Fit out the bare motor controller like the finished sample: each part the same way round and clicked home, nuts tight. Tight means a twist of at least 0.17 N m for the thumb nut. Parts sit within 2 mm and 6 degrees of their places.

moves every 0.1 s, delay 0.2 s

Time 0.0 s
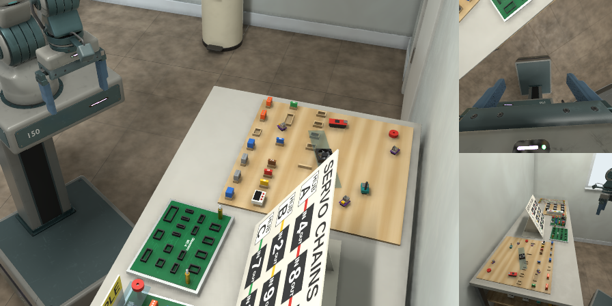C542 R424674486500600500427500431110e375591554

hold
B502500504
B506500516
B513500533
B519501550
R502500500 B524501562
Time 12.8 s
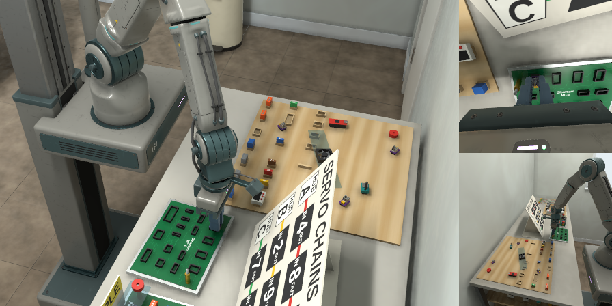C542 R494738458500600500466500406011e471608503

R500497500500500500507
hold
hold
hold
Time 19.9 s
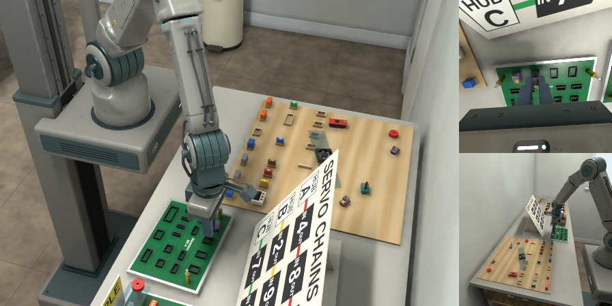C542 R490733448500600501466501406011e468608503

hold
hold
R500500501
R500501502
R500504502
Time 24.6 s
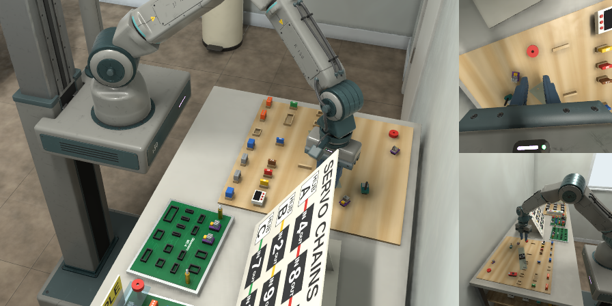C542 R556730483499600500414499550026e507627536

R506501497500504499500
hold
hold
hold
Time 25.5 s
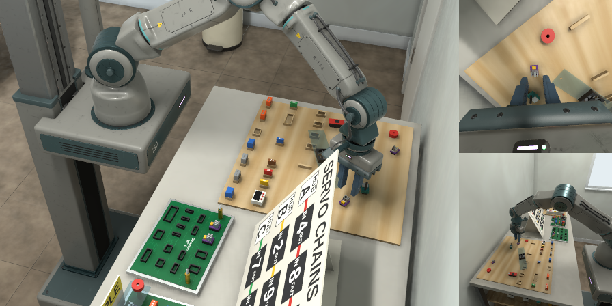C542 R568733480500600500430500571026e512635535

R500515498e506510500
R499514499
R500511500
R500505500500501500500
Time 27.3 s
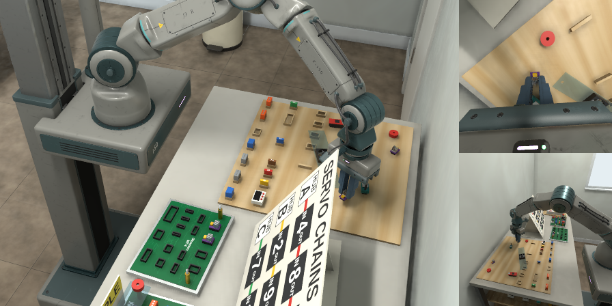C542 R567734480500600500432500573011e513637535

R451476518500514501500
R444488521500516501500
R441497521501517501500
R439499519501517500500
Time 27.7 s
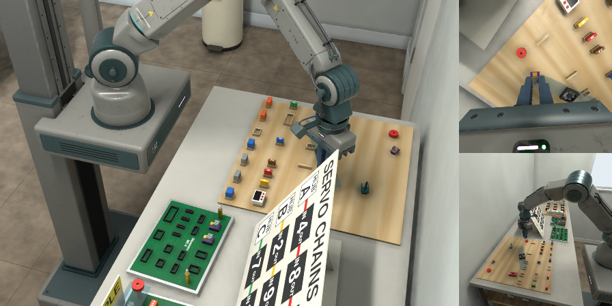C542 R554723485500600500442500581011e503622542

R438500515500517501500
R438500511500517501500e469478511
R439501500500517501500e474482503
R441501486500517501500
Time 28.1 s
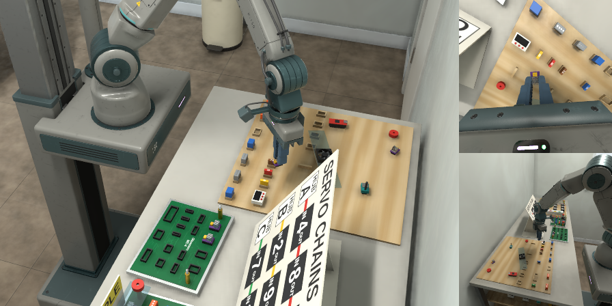C542 R526721493500600500465500594011e488609549

R449500468500517501500
R459500455500517501500
R469500447500517501500
R474501443500517500500
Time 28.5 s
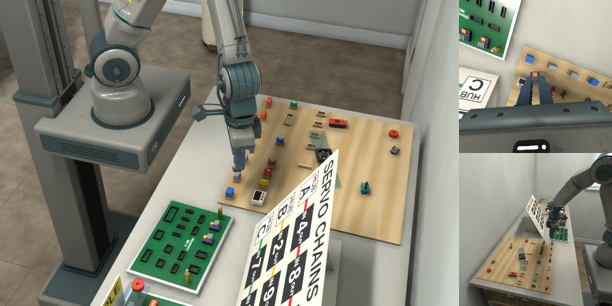C542 R504721485500600500489500599011e480603547

R478502440499516500500
R480505440499516500500
R482513441499516500500
R484521445500515500500
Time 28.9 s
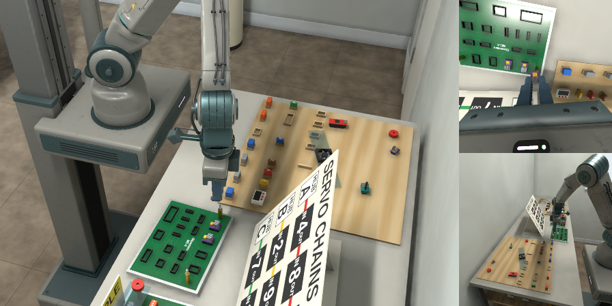C542 R493722461500600501513499599011e486608532

R487525456499512500500
R492524470499508500500
R496517485499504500500
R499510495
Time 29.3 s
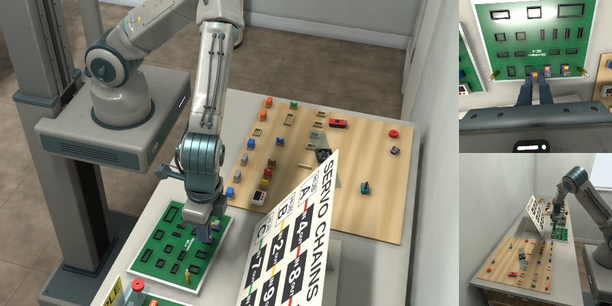C542 R487731441499600501532499595011e493620513

R500504500
hold
hold
R500504501
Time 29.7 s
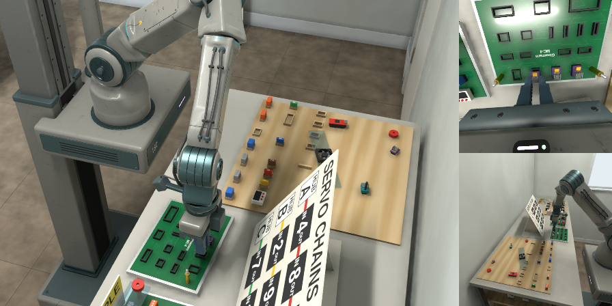C542 R487735439499600500534500594011e495624509

R500508502
R500508500
R500504498
R499502499
R498501500500500499500
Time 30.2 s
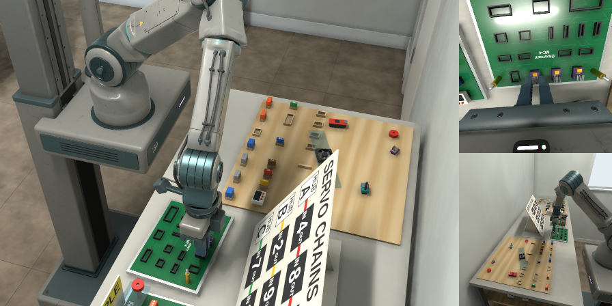C542 R487737439499600500534500594011e495624508

R498501501
R499500502
R500501502
R501501501
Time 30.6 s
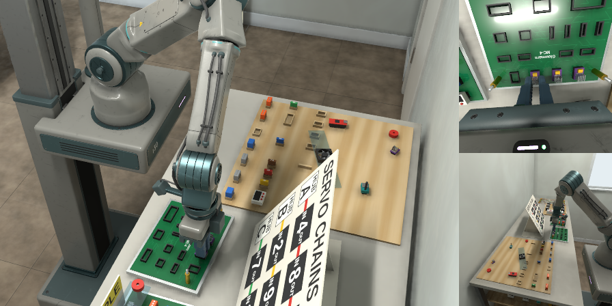C542 R487737439501600500534500594011e495624507

R501504501
R500507500
R499510500
R499513500
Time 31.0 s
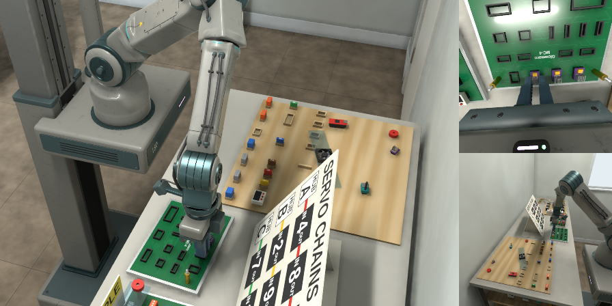C542 R487738439500600500534500594011e495625507

hold
hold
hold
R499505501
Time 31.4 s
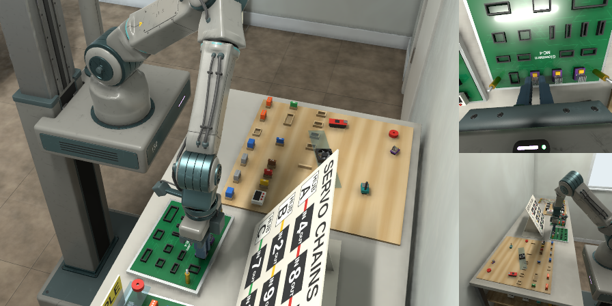C542 R487738439501600500534500594011e495625507

R499499501501500501510e504502503
R499498500501500501507e504502503
hold
R500499500
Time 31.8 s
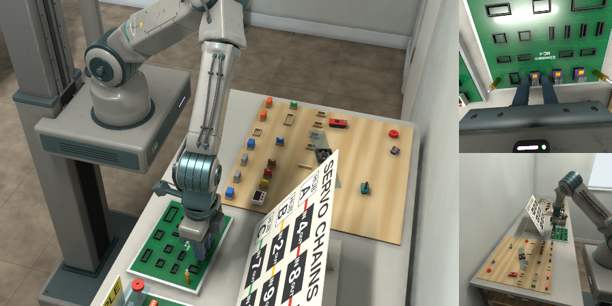C542 R487738439500600501534499594018e495625507

hold
hold
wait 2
R500495500
R500489501
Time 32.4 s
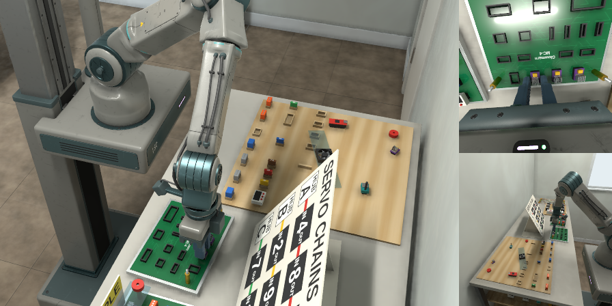C542 R487738439500600501534499594018e496625508

R501478504500499500500
R503472511500496500508
R508476526500490500500
R513486541500484500500
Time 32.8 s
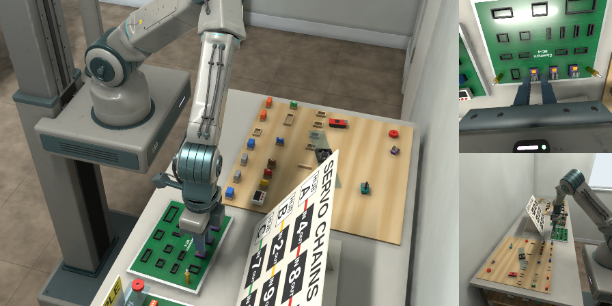C542 R487731440500600501533499594018e495623510

R517494554500479500500
R520498562500476500500
R520500565500474500500
R520500566500474500500
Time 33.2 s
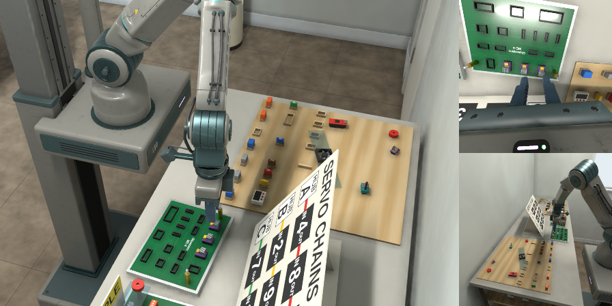C542 R493726458500600500509500600026e490613523

R521500566501474500500
R521500566501475500500
R521500565500475500500
R520500565500475500500
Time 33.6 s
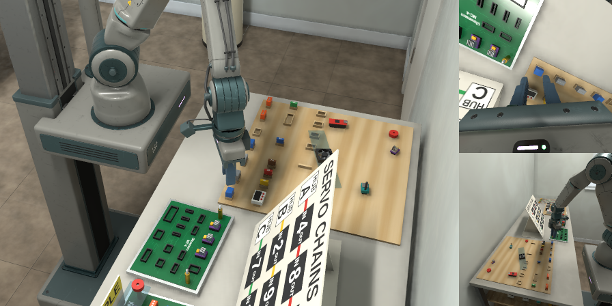C542 R501726485500600500472500596026e481604540

R520500566501474500500
R521500566501474500500
R521502565501474500500
R521504565500475500500
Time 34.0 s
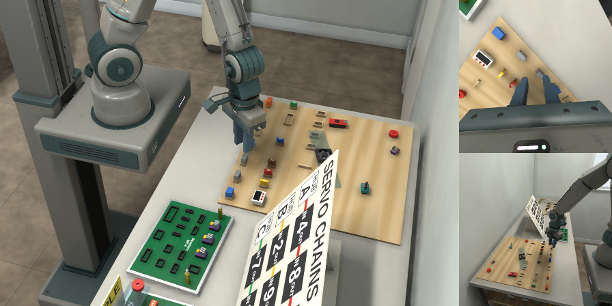C542 R509726512500600500439500579026e472599551

R521508565500475500500
R520511565500475500500
R518511558501477500500
R515510548501481500500e506509521
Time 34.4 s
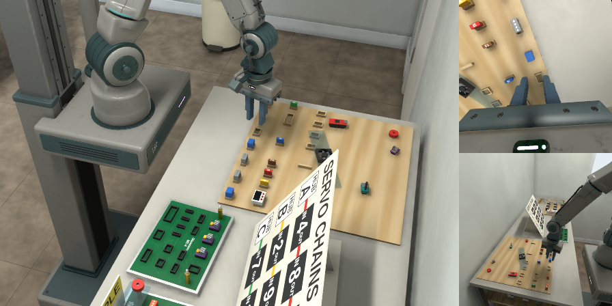C542 R518728539500600500414500552026e469599561

R510507531501488500500e505507516
R505504517501494500500
R502500506
R500500501500499499500
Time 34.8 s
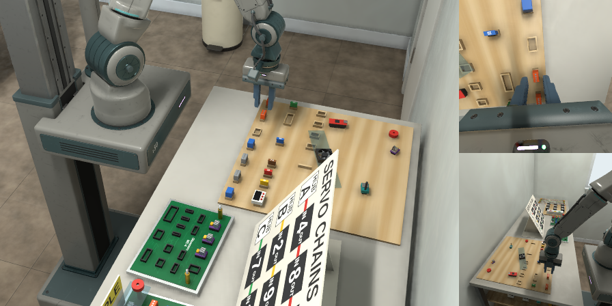C542 R523732557499600500405499530026e472603570

hold
R500500500500500500500
hold
hold
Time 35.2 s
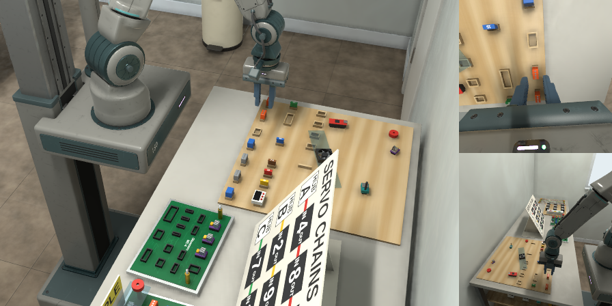C542 R523732558500600500404500529026e472603570

R499504499
R499509498
R500514498
R500517499
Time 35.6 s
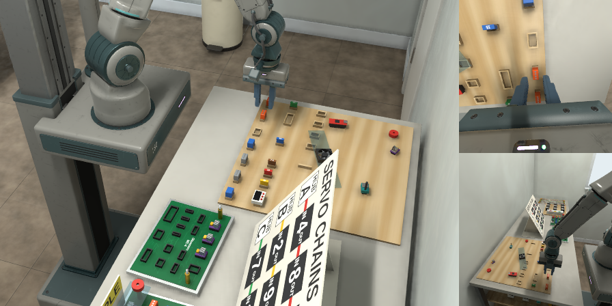C542 R523732558500600500404500529026e472603570

R499515499
R500511499
R500506500500500500500
hold
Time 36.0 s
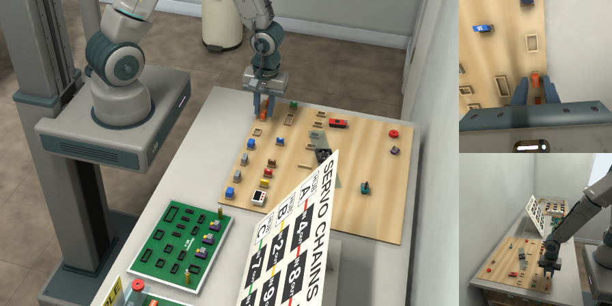C542 R523739557500600500404500529026e477606571

hold
R500499500500500500474
hold
R500500500
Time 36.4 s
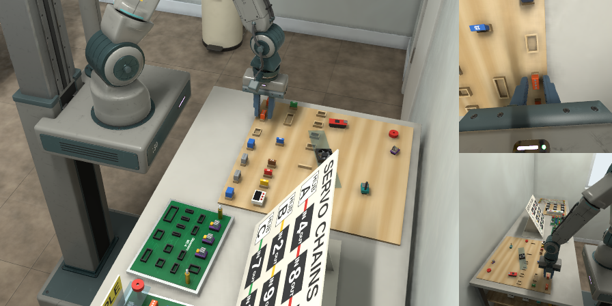C542 R523740557500600500404500529026e478607571

hold
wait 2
R500495500
R500488499
R498479496
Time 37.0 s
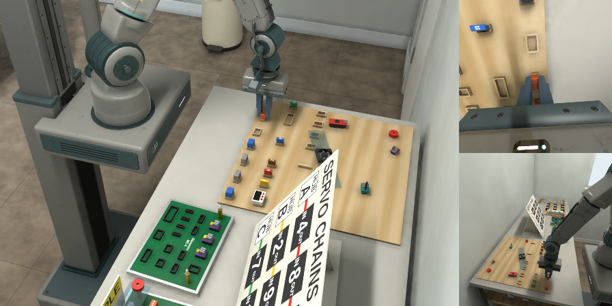C542 R523740557500600500404500529011e478607571

R496474490
R491480477
R485489463
R480497451500501501500
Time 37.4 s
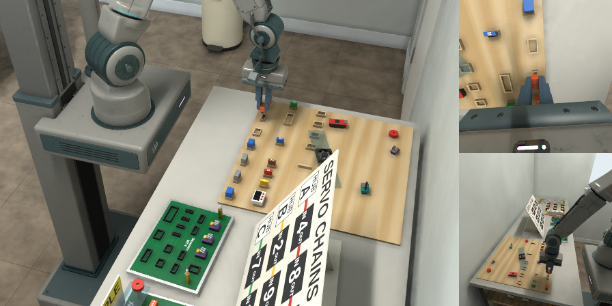C542 R522731554500600500404500529011e472603569

R477499444
R476500442499501500500
R476500441499501500500
R475500441
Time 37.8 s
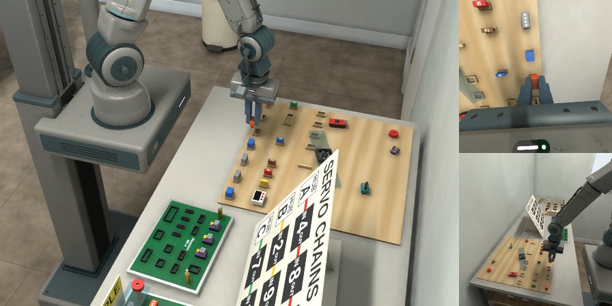C542 R514730534499600501405499530011e470599559

R476500441500501500500
R475500442
R476500442499501501500
R476500442499501501500
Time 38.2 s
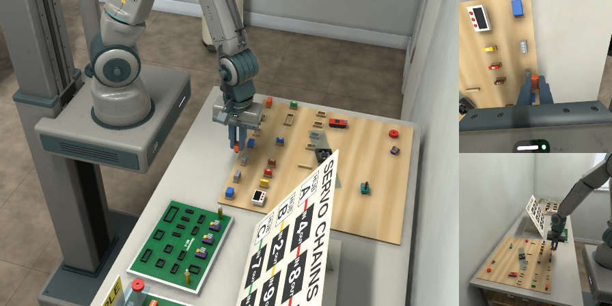C542 R504730510500600501405500531011e470598547

R476500441499501500500
R475500441499501500500
R476500443
R479505449500501501500
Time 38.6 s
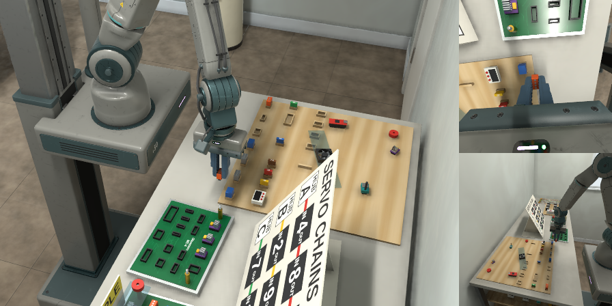C542 R494730486500600500405500532011e472600534

R482510457
R488512471499501500500
R493509485
hold
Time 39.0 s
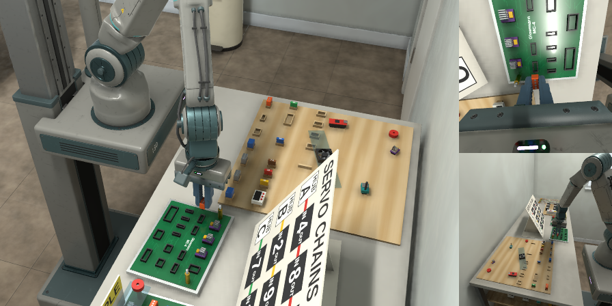C542 R486733466499600501406499533011e475604520

R500501499500500500500
hold
R500500500
hold
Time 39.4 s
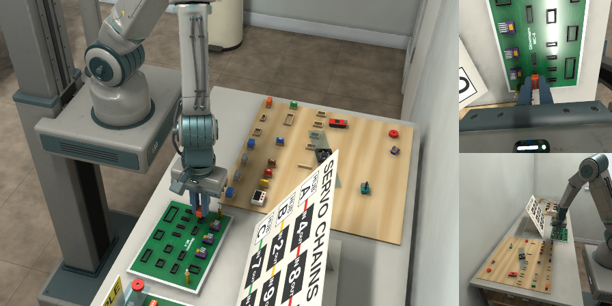C542 R485734464499600500406499534011e476606517

R500500501
R501501502
R501505502
R500508501501500500500
R500507500
R502504500
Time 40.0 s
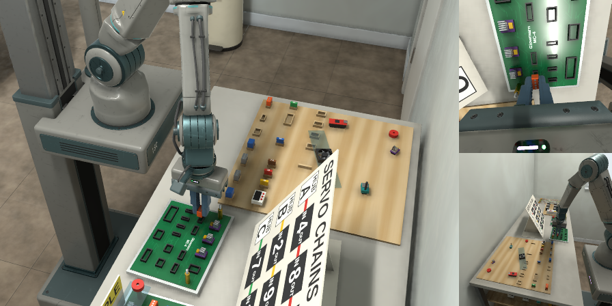C542 R485735464499600500406499534011e477606516

R501502500
R500501499
R499502499
R498502499
